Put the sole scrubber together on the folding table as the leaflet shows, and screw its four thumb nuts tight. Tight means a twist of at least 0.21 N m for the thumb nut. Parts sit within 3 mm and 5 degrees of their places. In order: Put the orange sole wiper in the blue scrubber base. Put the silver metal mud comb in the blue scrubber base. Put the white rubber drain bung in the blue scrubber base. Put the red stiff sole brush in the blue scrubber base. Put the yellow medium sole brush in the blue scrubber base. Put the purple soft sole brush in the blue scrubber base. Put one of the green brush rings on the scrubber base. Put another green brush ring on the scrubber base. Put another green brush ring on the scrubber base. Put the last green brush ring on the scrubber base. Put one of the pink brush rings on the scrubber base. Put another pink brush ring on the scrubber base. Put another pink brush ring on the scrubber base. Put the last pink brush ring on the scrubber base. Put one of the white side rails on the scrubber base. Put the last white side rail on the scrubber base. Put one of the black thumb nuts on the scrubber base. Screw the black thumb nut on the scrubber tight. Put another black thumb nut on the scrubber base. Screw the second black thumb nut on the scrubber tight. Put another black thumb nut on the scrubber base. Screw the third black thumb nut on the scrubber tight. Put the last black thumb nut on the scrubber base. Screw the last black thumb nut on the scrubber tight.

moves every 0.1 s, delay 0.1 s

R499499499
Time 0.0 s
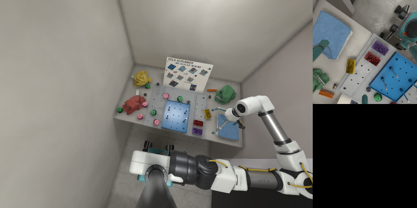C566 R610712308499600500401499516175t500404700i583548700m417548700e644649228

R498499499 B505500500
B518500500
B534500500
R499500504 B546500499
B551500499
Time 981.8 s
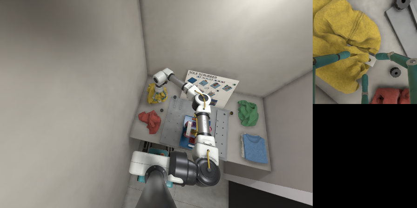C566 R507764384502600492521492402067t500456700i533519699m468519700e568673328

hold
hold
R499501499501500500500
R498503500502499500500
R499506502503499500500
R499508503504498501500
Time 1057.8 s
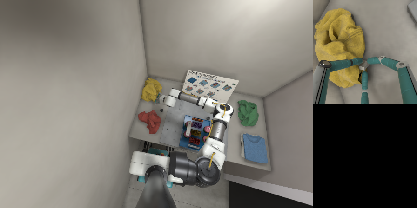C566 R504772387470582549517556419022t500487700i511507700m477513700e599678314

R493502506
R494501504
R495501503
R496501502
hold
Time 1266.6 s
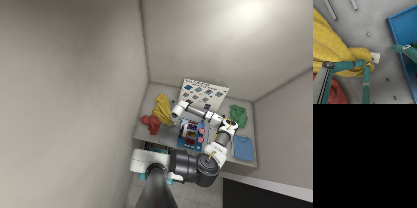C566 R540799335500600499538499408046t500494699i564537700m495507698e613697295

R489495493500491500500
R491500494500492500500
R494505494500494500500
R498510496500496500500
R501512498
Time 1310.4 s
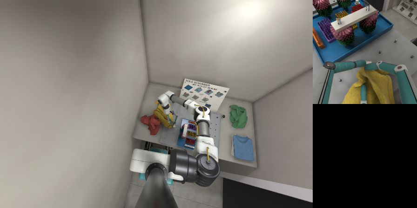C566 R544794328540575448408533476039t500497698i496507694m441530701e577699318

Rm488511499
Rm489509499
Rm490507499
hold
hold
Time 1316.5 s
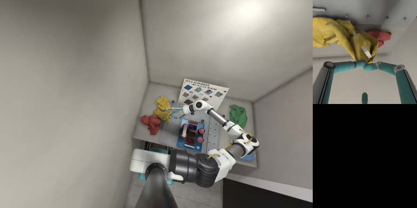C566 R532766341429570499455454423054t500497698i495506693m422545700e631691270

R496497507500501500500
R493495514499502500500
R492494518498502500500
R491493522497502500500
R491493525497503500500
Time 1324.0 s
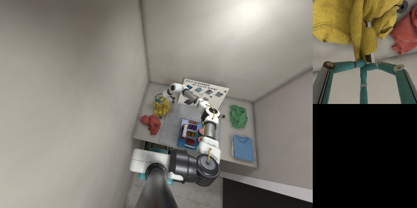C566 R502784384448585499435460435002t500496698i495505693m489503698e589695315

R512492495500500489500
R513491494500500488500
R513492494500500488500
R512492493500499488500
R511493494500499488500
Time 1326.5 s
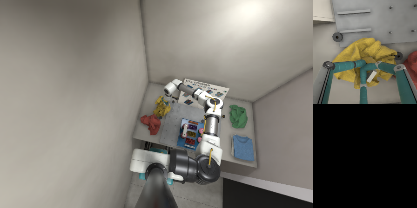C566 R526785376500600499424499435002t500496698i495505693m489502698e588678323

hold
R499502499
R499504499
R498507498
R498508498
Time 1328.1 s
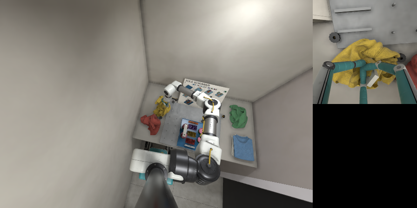C566 R526791376499600499424499435002t500496699i495505693m489501698e586681323

R500501499m520493491
R499503499
R499505499
R499506499
R499506499
R499507499
R499506498
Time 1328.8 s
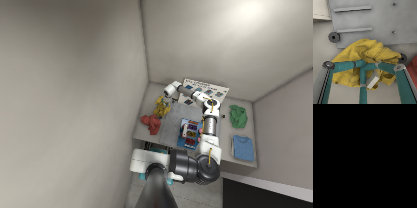C566 R526793376499600499424499435002t500495699i495504693m489501697e585682323

R499505498
hold
hold
Rm520494491
hold
hold
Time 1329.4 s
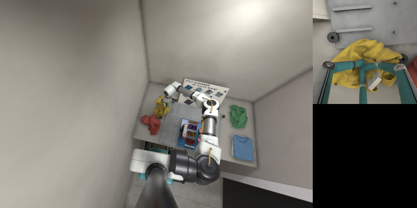C566 R526794376499600499424499435002t500495699i495504692m489500697e585683323

R500502499
R500504498
R500506499
R500506499
R499505499
hold
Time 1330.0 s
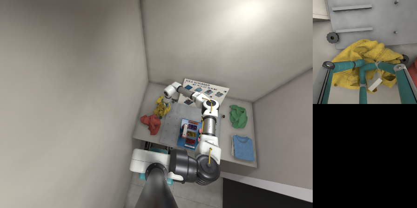C566 R526795377499600499424499435002t500495699i495503692m490500696e584683323

R499503498
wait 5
R500504497
R500505497
R500506497
R500506497
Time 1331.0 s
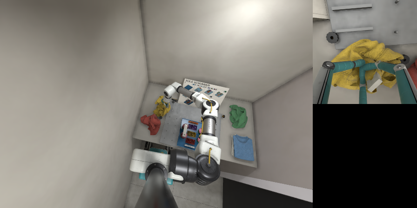C566 R526796377499600499424499435002t500494699i495503692m490500696e584684323

hold
hold
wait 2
R500505497
R500506497
R500508497
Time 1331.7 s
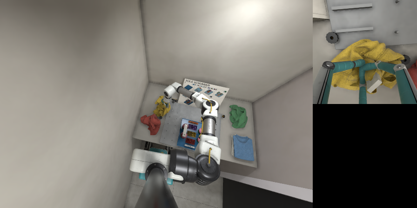C566 R526796377499600500424499435002t500494699i495503692m490499696e584684323

R499508497
hold
hold
hold
hold
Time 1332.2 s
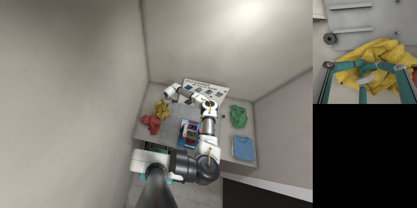C566 R526799376500600499424499435002t500494699i495503692m490499696e583685322

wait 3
R499500500
R499501500
R499503500
R499503499
hold
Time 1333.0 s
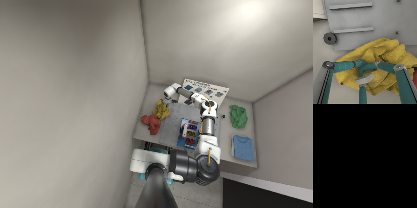C566 R526799376500600499424499435002t500494699i495503692m490499696e583686322

hold
hold
hold
R499501499
R499502498
R499503498
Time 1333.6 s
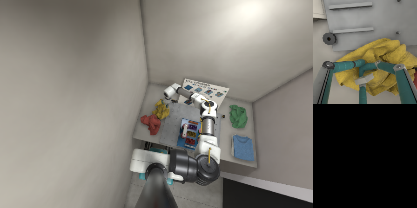C566 R526800376500600499424499435002t500494699i495503692m490499696e583686322

R499503499
hold
hold
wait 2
R498500499
R498501499
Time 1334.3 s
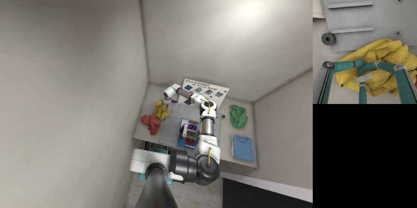C566 R526801376500600499424499435002t500494699i495503692m490499696e582687322

R498502499
R499502499
hold
hold
hold
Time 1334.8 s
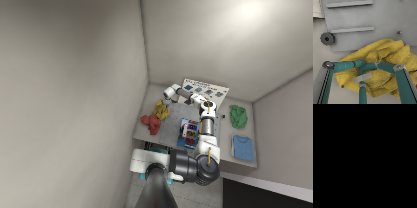C566 R526802376500600499424499435002t500494699i495503692m490499696e582687322

hold
R499496498
R499493498
R498488498
R498484497
R497479497e507486503
R497477496
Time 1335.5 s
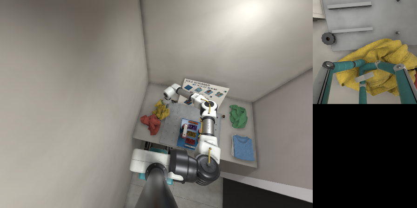C566 R526799375500600499424499435002t500494699i495503692m490499696e584685322

R496476494
R496477491
R495478490
R495478489
R494478489
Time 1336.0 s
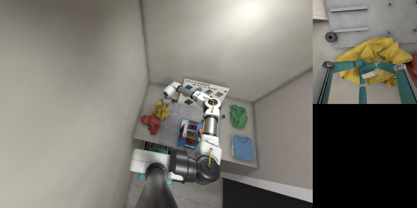C566 R525790373500600499424499435002t500494699i495503692m490499696e587679323

R494479489
R494479489
R495479489
R497479487
R500479486
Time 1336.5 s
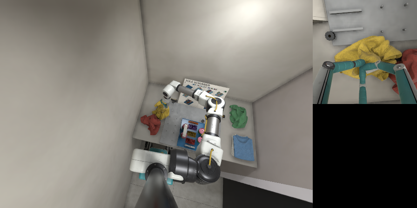C566 R523782369500600499424499435002t500494699i495503692m490499696e590674323

R503480485
R506481484
R506482484
R507482484
R507482484
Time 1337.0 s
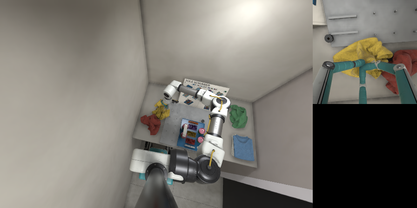C566 R525774363500600500424499435002t500494699i495503692m490499696e596669321

R508483484
R509485483
R510489483
R512496482
R513501482
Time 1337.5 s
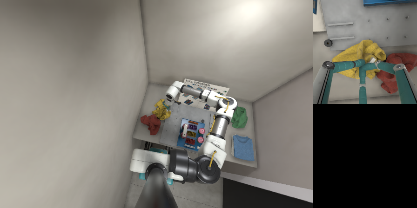C566 R529769357500600500424499435002t500494699i495503692m490499696e603666318

R514505482
R514507482
R514507482
R514507482
R513507482
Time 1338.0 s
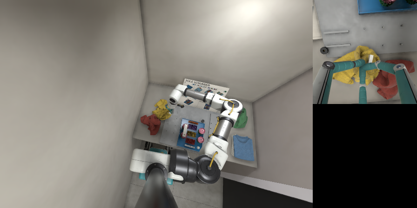C566 R535771350500600499424499435002t500494699i495503692m490499696e609667313

R513507482e514499488
R513507483
R512507483
R511507484
R509506485
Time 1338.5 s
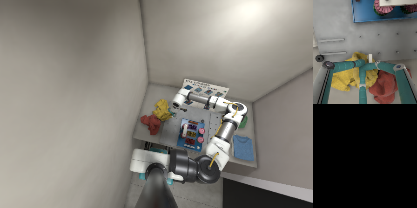C566 R540775343500600499424499435002t500494699i495503692m490499696e614668309

R508505487
R507504489
R505503491
R504502493
hold
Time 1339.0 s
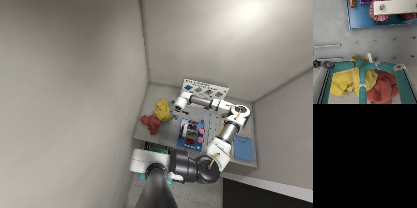C566 R543777339500600499424499435002t500494699i495503692m490499696e616668306

hold
hold
hold
hold
hold
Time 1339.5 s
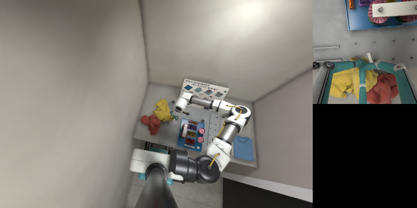C566 R544777338500600499424499435002t500494699i495503692m490499696e617668305

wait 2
R500498501
R501496504
R502494508
R503493510
R506494511
R509494510
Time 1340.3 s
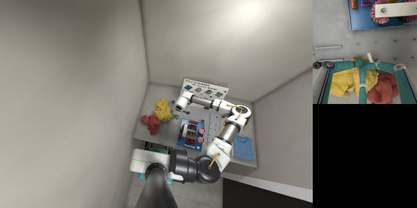C566 R545776341500600499424499435002t500494699i495503692m490499696e617668305

R512497506
R514500502
R515503500
R514506499
R509509500
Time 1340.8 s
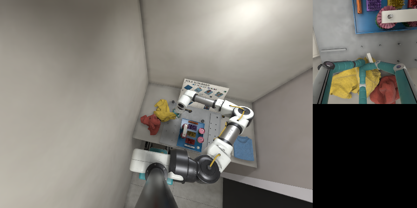C566 R550776343500600499424499435002t500494699i495503692m490499696e620667303

R504513500
R498516501
R494516502500499500500
R491511504501496500500
R488505506501492500500e491501509
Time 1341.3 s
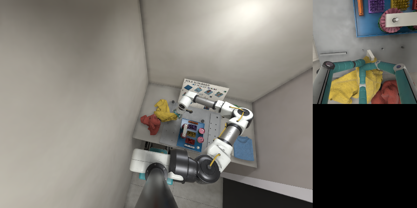C566 R551782344500600499424499435002t500494699i495503692m490499696e618670303

R486499508501489500500
R485497509500488500500
R485496509500488500500
R485496509500488500500
R486495510500488500500
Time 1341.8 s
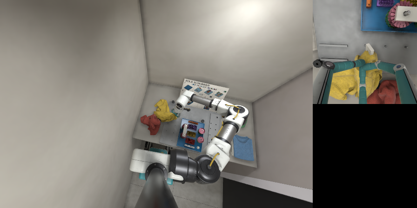C566 R546782347500600499435499424002t500494699i495503692m490499696e614670308

R486496510500488500500
R487497509500488500500
R487499508500488500500
R488500507501487500500
R488501507501487500500
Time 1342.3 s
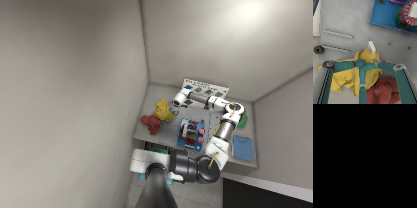C566 R542782351500600499448499414002t500494699i495503692m490499696e609670312

R489501506501488500500
R490501506500490500500
R491500504500492500500
R492500503500493500500
R494499503500494500500
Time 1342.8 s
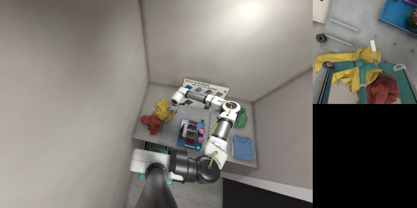C566 R538782354500600499461499408002t500494699i495503692m490499696e606671314

hold
R497499501500497500500
hold
hold
hold
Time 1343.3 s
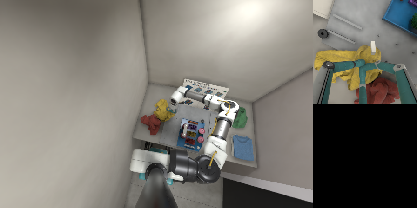C566 R537782355500600499467499406001t500494699i495503692m490499696e605671315

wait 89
R497499498
R496500498500501499500
R495502496
R494504495
R493505494500502500500
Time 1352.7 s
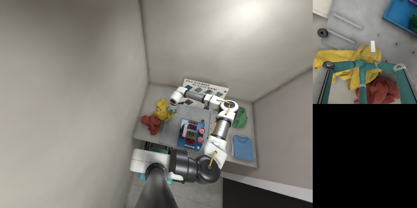C566 R536783355500600499466499406001t500494699i495503692m490499696e604672315

R492505494
R491505494500502500500
R490506493
R491507493500501500500
R492507494
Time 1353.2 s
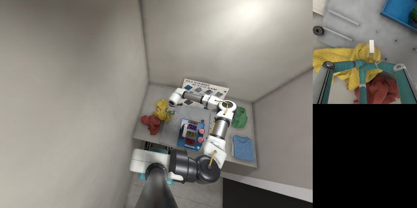C566 R534785353500600499464499407001t500494699i495503692m490499696e603673316

R494507495
R495507496
R496507497
R496506497
hold
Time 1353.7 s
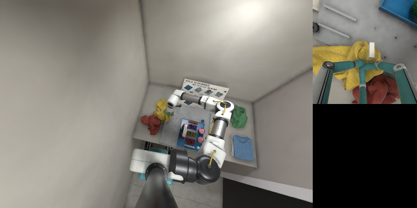C566 R531789351500600499464499407001t500494699i495503692m490499696e601676316

R497502498
R498501498
hold
hold
hold
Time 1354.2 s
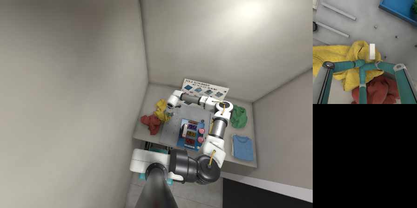C566 R531790350500600499464499407001t500494699i495503692m490499696e601676316

hold
R499500498
R500501496
R500502494
R500502493
hold
R499501497
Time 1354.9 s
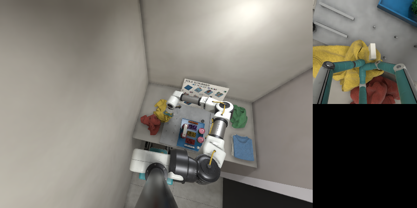C566 R531791349500600499464499407001t500494699i495503692m490499696e601677316

hold
hold
hold
R499501499
R499502499
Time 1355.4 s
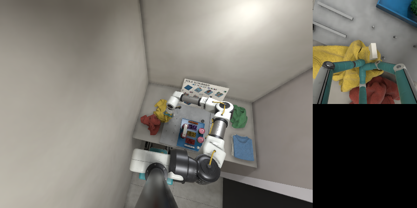C566 R531791349500600499464499407001t500494699i495503692m490499696e601677316

R499503499
R499503499
Re500499501
hold
hold
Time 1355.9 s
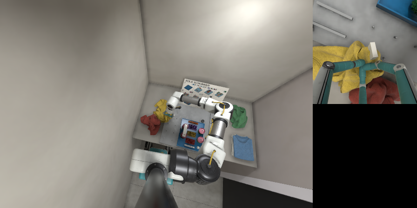C566 R531792348500600499463499407001t500494699i495503692m490499696e601677316

hold
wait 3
R498501499
R498502499
R498503499
R499503500
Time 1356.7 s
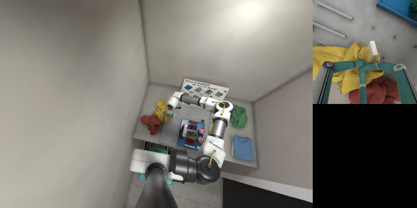C566 R531792348500600499464499407001t500494699i495503692m490499696e601677316

R499503500
hold
R499500499
hold
hold
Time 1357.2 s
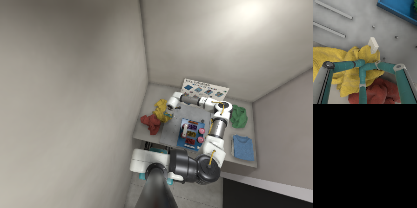C566 R531793348500600499464499407001t500494699i495503692m490499696e600677316

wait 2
R499500499
R499501499
R499502499
R498503499
hold
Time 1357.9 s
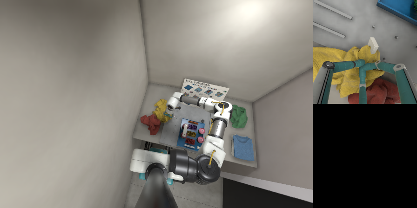C566 R531794348500600499464499407001t500494699i495503692m490499696e600678316

hold
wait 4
R499500499
R499501499
R500503499
R499503500
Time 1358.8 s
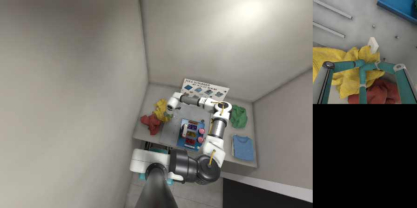C566 R531795348500600499464499407001t500494699i495503692m490499696e600678316

R499502500
hold
hold
hold
hold
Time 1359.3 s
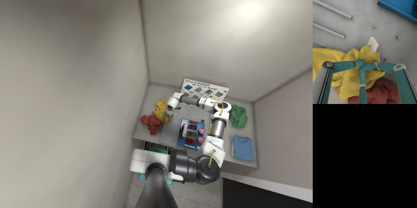C566 R531796349500600499464499407001t500494699i495503692m490499696e600679316

hold
R499500499
R499502499
R499503499
R499503499
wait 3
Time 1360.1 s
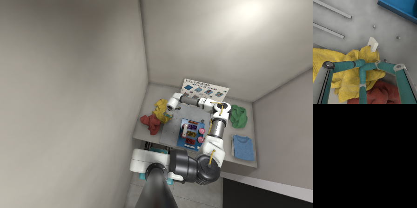C566 R531797348500600499464499407001t500494699i495503692m490499696e600679316

hold
hold
hold
hold
hold
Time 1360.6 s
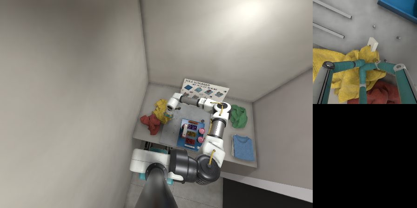C566 R531797348500600499464499407001t500494699i495503692m490499696e600679316

hold
R499493500500501500500
R498485500
R498475500501502500500
R498468500
R499462501500502500500
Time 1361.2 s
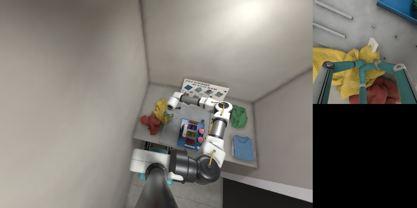C566 R531791349500600499462499407001t500494699i495503692m490499696e601676316

R499458502500503500500
R498455502
R495454505500503501500e508476500
R492456510500503504500
R490459515500504507500
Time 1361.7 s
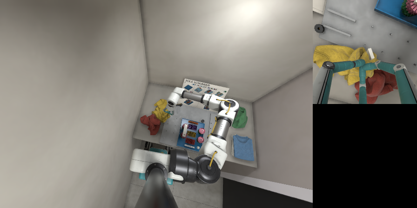C566 R530775350499600500459499409001t500494699i495503692m490499696e604669316

R488462519500504510500
R486464521501504512500
R484465523501504513500
R483465524501505514500
R482464524501505514500
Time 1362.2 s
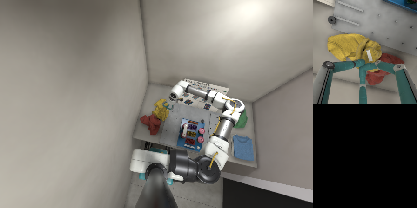C566 R524761358484599501454494411001t500494699i495503692m490499696e608665314

R482463525501505514500
R482464524502504514500
R482465524502504514500
R482466522502504514500
R482465522501505514500
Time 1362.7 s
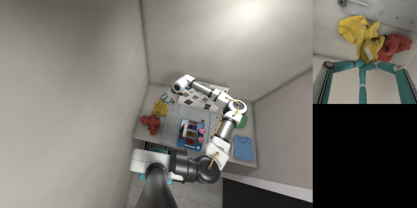C566 R515746370464593504451485414001t500494699i495503692m490499696e610665312

R481466523501505513500e500501500
R479468524501505513500
R475473525501504512500
R471478524501504511500
R468482524501504510500
